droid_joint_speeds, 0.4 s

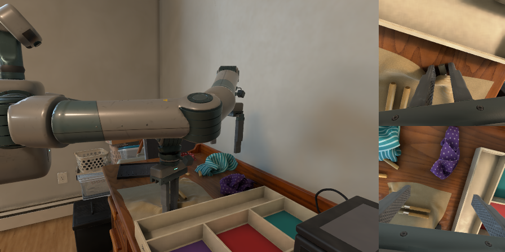R joints 91 34 -71 78 -93 109 -136, 700 -260 202, 0 0 -100, 0 -100 0, 128. L joints 81 -20 -90 76 81 -90 28, 455 -286 14, 0 -2 -100, -93 -37 1, 28. Torso joints 581. Base. Camera 158 -876 423, 52 84 -18, 85 -52 2

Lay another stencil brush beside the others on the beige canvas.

[0.00, 0.00, 0.00, 0.00, 0.00, 0.00, 0.00, 0.00, 0.00, 0.04, 0.00, 0.10, 0.00, -0.03, 0.14, 0.78, 0.000, 0.000, 0.000, 0.000]
